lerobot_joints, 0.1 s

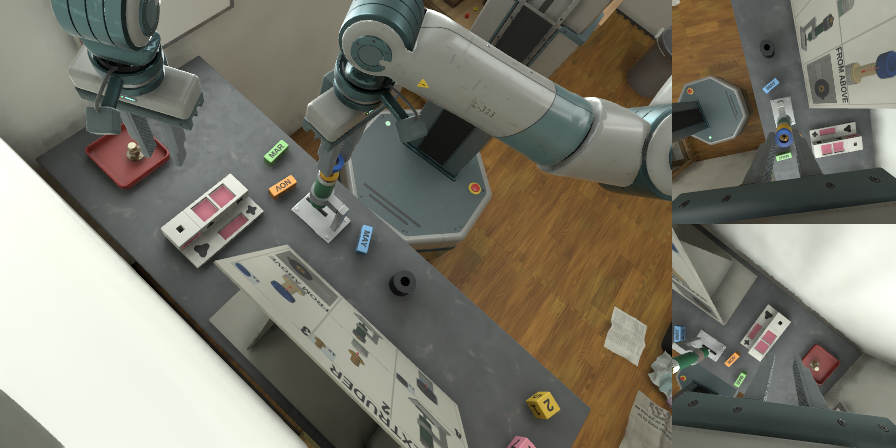R joints 71 30 -73 60 72 -87 4, 755 -301 978, 0 0 -100, 41 -91 0, 34. L joints 64 -1 -72 78 60 -100 153, 599 -105 986, 0 0 -100, 99 -14 0, 30. Torso joints 870. Camera 919 11 1543, -39 -8 -92, -59 78 18
{"right_j1.pos": 70.7, "right_j2.pos": 30.1, "right_j3.pos": -73.3, "right_j4.pos": 59.8, "right_j5.pos": 72.2, "right_j6.pos": -87.1, "right_j7.pos": 3.6, "right_grip.pos": 26, "left_j1.pos": 63.7, "left_j2.pos": -0.5, "left_j3.pos": -72.3, "left_j4.pos": 77.7, "left_j5.pos": 59.7, "left_j6.pos": -99.9, "left_j7.pos": 153.0, "left_grip.pos": 23, "t1.pos": 869.8}

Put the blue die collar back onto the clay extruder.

{"right_j1.pos": 70.7, "right_j2.pos": 30.1, "right_j3.pos": -73.3, "right_j4.pos": 59.8, "right_j5.pos": 72.2, "right_j6.pos": -87.2, "right_j7.pos": 3.6, "right_grip.pos": 26, "left_j1.pos": 63.5, "left_j2.pos": -0.5, "left_j3.pos": -72.4, "left_j4.pos": 77.7, "left_j5.pos": 59.5, "left_j6.pos": -99.8, "left_j7.pos": 153.0, "left_grip.pos": 19, "t1.pos": 869.8}
